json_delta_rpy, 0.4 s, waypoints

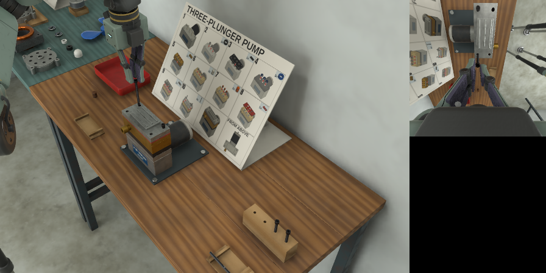R 580 4 233, 0 0 -100, -100 -7 0, 9. Base. Camera 246 -791 826, 41 60 -69, 82 -57 -1

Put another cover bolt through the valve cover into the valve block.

{"arm": {"position": {"x": 0.3, "y": -1.3, "z": -8.5}, "grip": 0.05}}
